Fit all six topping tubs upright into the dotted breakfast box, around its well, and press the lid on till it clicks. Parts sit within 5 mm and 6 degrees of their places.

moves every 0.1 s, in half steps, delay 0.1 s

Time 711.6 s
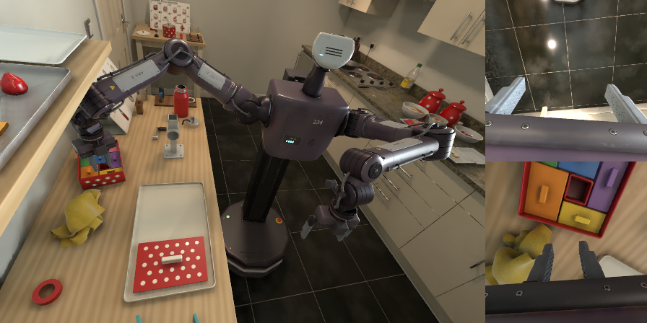C541 R405657394500600500562500578034e459566445 L589651344500600500600500502110e652574383

R577498438500476500500
R577498438500476500500
R575498439499476498500
R575498439499476498500e509492461
R577496438500476500500
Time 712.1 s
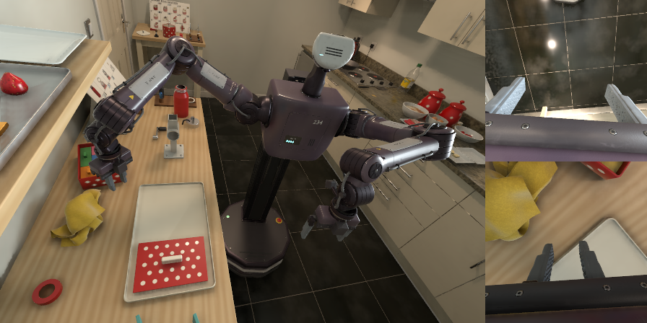C541 R426657376500600500542500591034e461564439 L589651344500600500600500502110e652574383

R577496438500476500500
R577498438499474498500
R574498438497474499500
R574498438497476499500
R577498438500476500500
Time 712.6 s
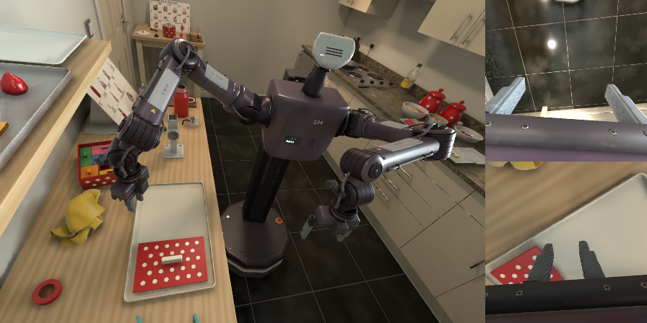C541 R446657357500600500519500598034e465562427 L589651344500600500600500502110e652574383

R577502438500476500500
R577508438499476498500
R575520439499476498500
R574530440497476499500e529520433
R566536447497474499500e525528438
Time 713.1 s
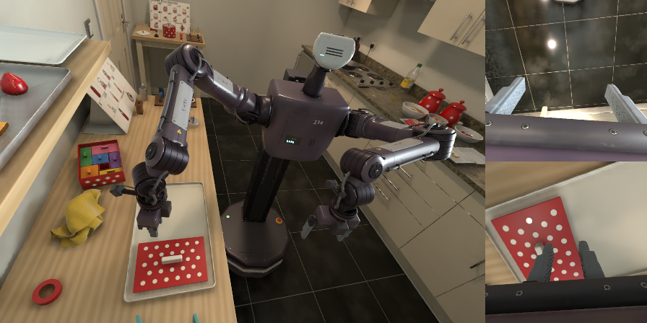C541 R467661340500600501496499600034e474562410 L590651344500600500600500502110e652573383

R552538458497476499500e521530447
R535530473500482500500e515528460
R523516484500488500500e508522471
R512506493497494499500
hold
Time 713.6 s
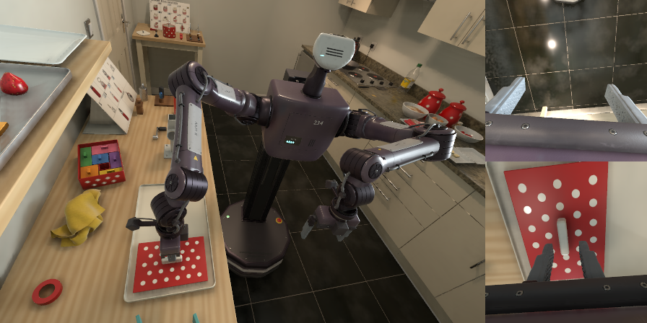C541 R477669330500600501479499598034e477567401 L589651344500600500600500502110e652573383

hold
hold
R502498503
hold
R499504503501500502500
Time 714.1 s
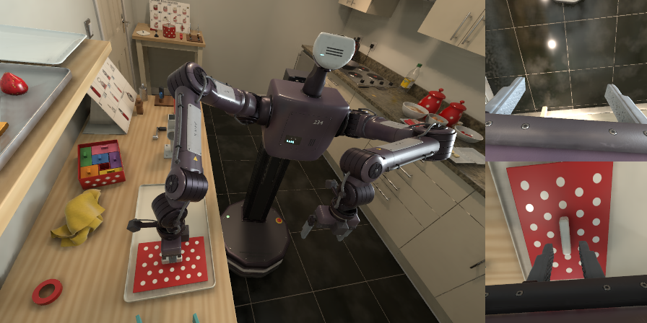C541 R478669330501600500478501598034e476568402 L589651344500600500600500502110e652573383

R496518500
R494532499
R497540499
R501538502
R502528503
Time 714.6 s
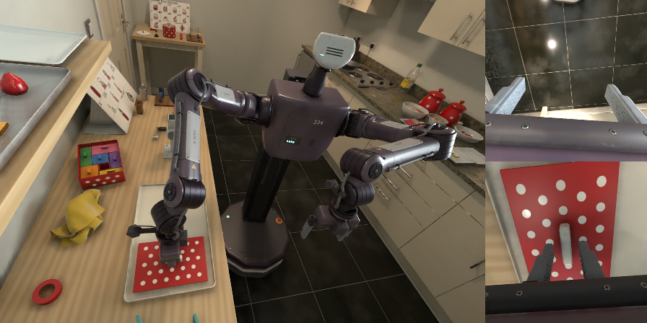C541 R476676330500600500478500598034e476571399 L589651344500600500600500502110e652573383

R502516503
hold
hold
R501496502500500500466
hold
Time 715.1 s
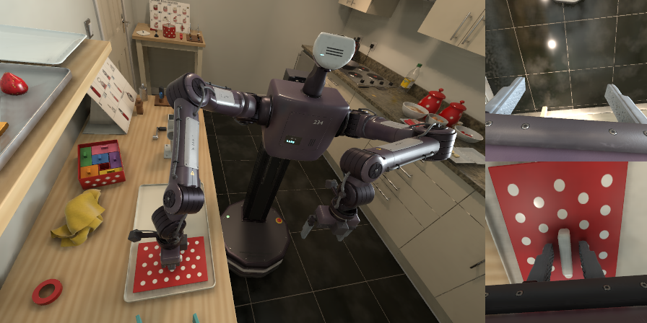C541 R476681330500600500478500598034e476573398 L589651344500600500600500502110e652573383

hold
hold
hold
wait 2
R504488502
R504476502
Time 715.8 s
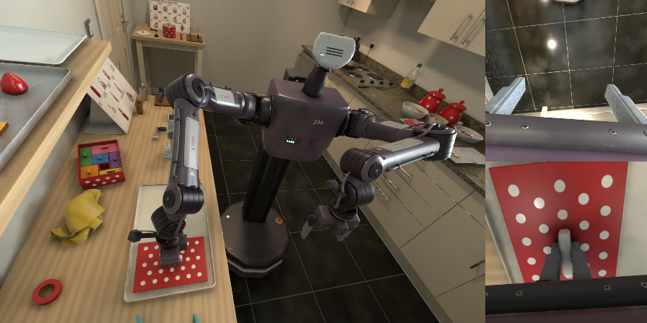C541 R476681330500600500478500598013e476573398 L589651344500600500600500502110e652573383

R502452503
R502428503
R501416502
R502418503e506480510
R493436511501504502500e496492512
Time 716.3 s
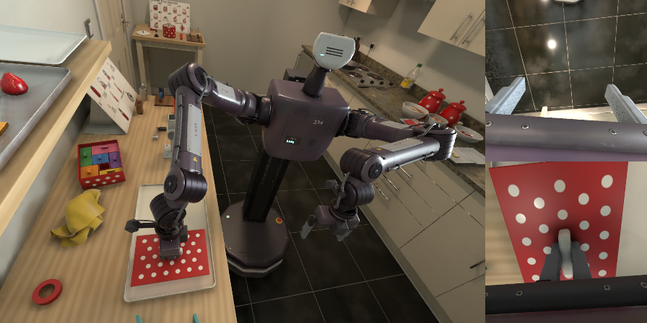C541 R476666330500600500478500598013e477566402 L589651344500600500600500502110e652573383

R480458522501512502500
R458478542500520500500
R437490565500526500500
R428496577500528500500e458504561
R428496577500528500500
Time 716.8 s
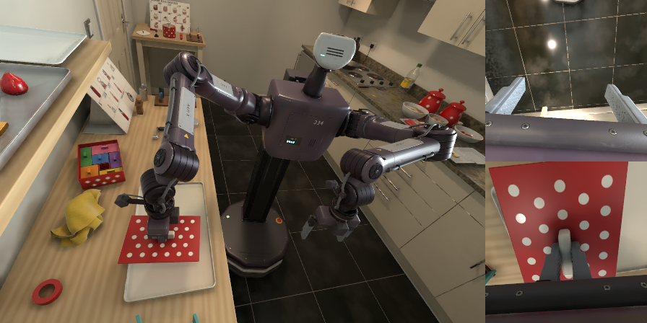C541 R467657338500600500492500600013e470565412 L589651344500600500600500502110e652573383

R430496576500528500500
R430498576501528502500e472510557
R427498576501528502500e486496553
R427496576501530502500e489494551
R428496577501530502500e496490547
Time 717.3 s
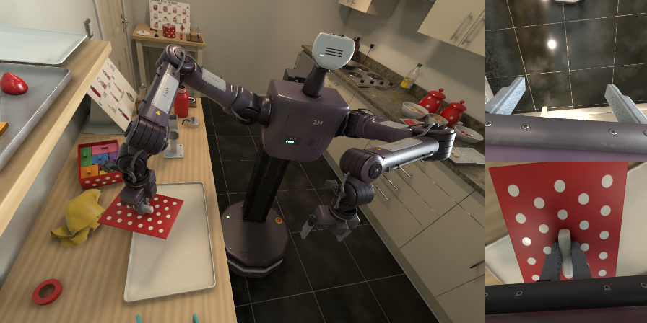C541 R447657359500600500519500598013e461567431 L589651344500600500600500502110e652574383

R428496577500528500500e499490543
R425494577500528500500e496496540
R425496577501528502500
R428498577501528502500
R430496576501530502500
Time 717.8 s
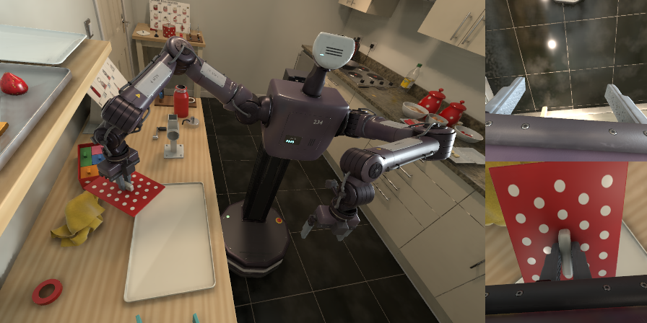C541 R426656380500600500545500589013e459566445 L589651344500600500600500502110e652573383

R430496576501530502500
R429496575500528500500
R427498576500528500500
R427504576501528502500
R429512575501528502500
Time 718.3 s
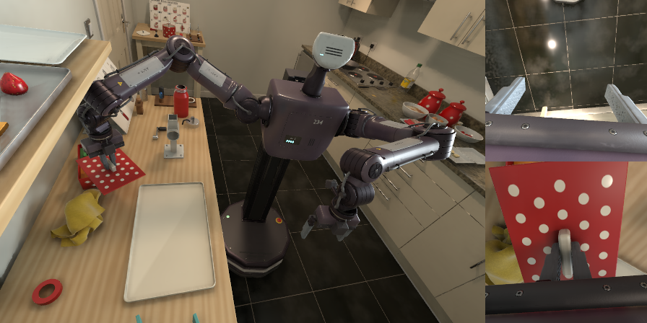C541 R406656400500600500568500573013e459567452 L589651344500600500600500502110e652574383

R430518576501528502500
R439522566498528501500
R453522553498528501500
R467516537501522502500
R481508523501514502500
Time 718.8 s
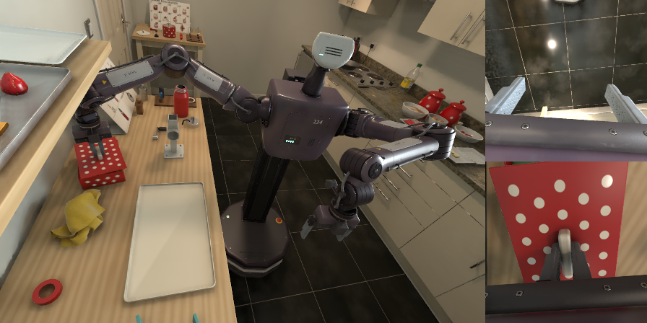C541 R387663420500600500587500550013e455575451 L589651344500600500600500502110e652574383

R494502513501508502500
hold
hold
R504498502
hold
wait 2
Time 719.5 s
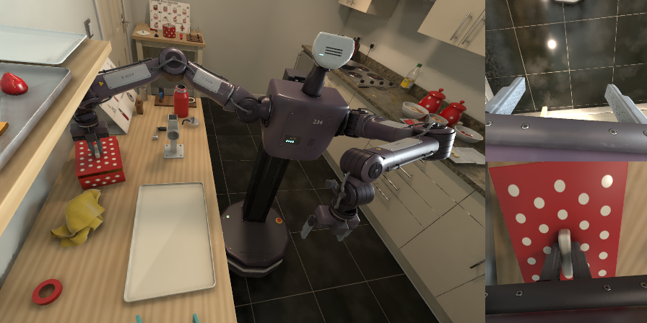C541 R385664422499600500589500546013e454576451 L589651344500600500600500502110e652574383

R503498501
hold
hold
hold
R505496504
R506498506499500498500
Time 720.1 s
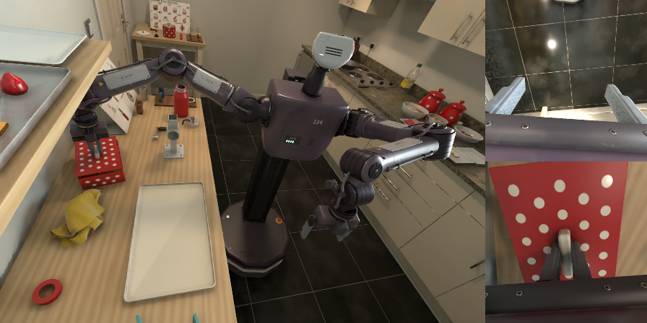C541 R385664421499600501589500546013e454576451 L589651344500600500600500502110e652574383

R506502506
R506506506
R505506504
R505506504
R504506502
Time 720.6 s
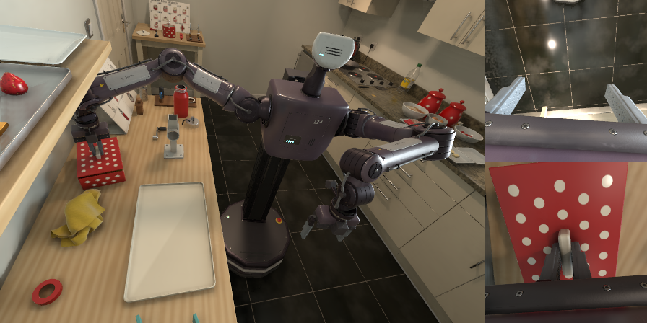C541 R385666422500600500589500546013e454577451 L589651344500600500600500502110e652574383

R504506502
R504508502
R504510502
R504514502
R504518502
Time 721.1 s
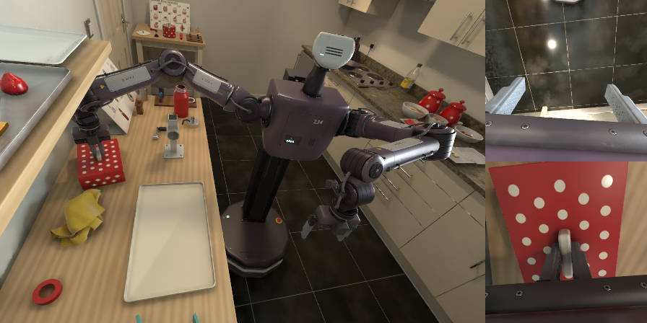C541 R385667422500600500589500546013e454578452 L590651344500600500600500502110e652574383

R504522502
R504524502
R504524502
hold
hold
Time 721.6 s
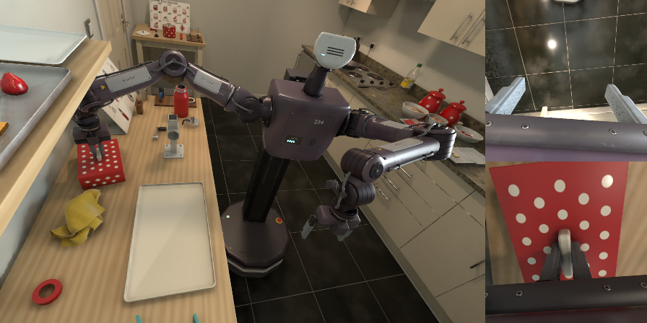C541 R385668422500600500589500546013e453579451 L590651344500600500600500502110e652574382

R504516502
R504510502
R504502502
R504496502
R502492503
R503488505
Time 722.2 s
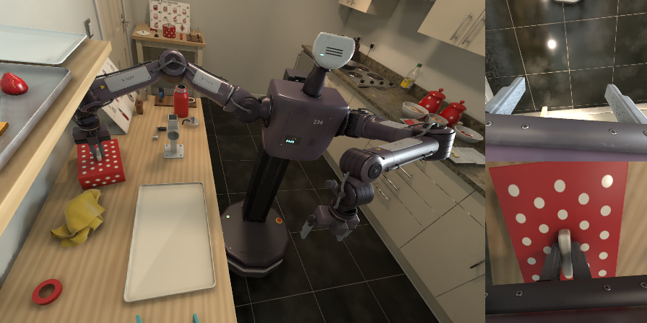C541 R385668422500600500589500546013e454578452 L589651344500600500600500502110e652574382

hold
hold
hold
R504492502
R506498501498500501521
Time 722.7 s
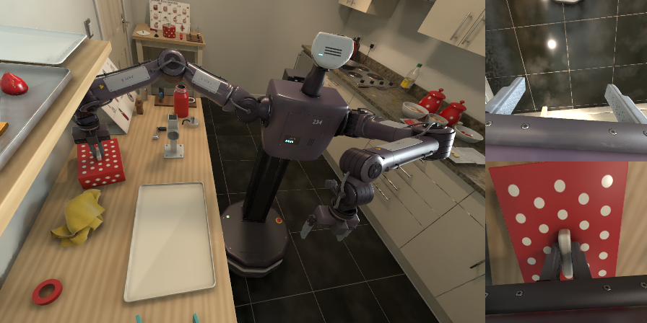C541 R385667422501600500589499546013e454578452 L589651344500600500600500502110e653574383

hold
hold
hold
hold
hold
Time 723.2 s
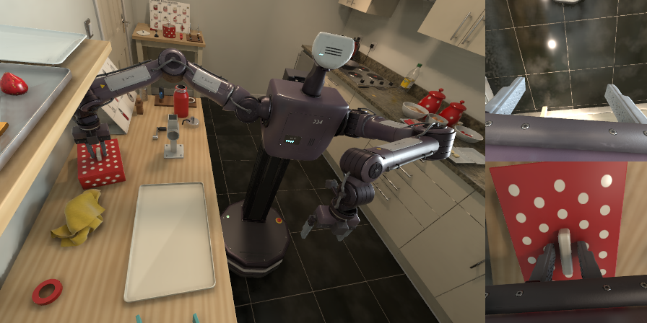C541 R385667422500600500589500546034e454578452 L590651344500600500600500502110e652574383

R502498503
R502484503
R502464503500500500536
R504440502
R506428501
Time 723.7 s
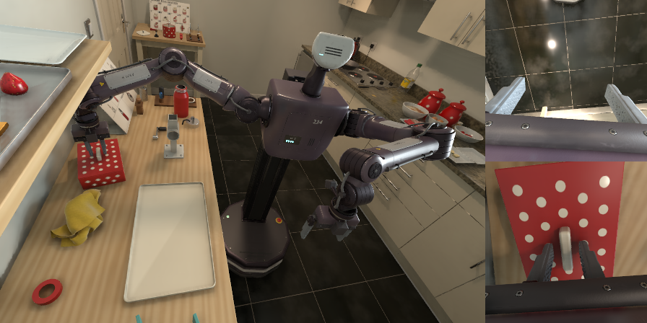C541 R385664422500600500589500546034e454576452 L589651344500600500600500502110e652574383

R506442501
R504464502
R502484503
hold
hold
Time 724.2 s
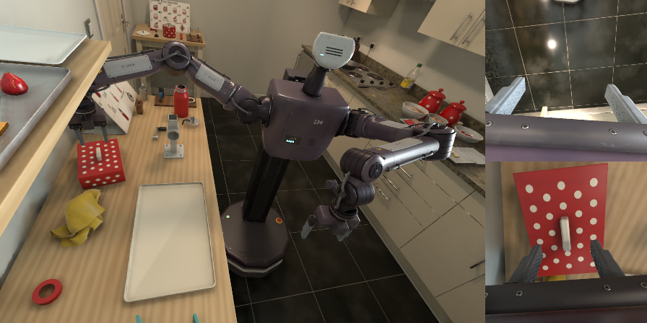C541 R385651422500600500589500546070e457570449 L590651344500600500600500502110e652574383

R504498502
hold
hold
hold
R509498504
R518500506
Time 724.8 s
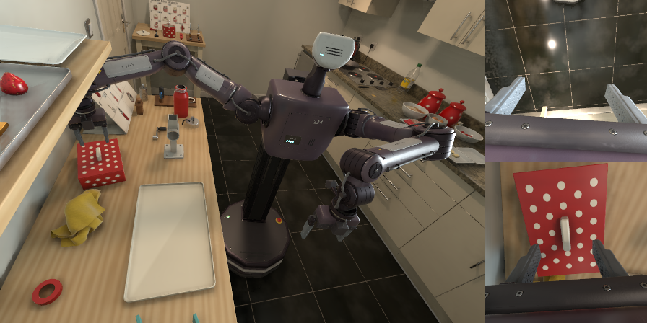C541 R386651422500600500589500546070e457570449 L589651344500600500600500502110e652574383

R534500509
R550500512
R567500513
R579502514
R591502514
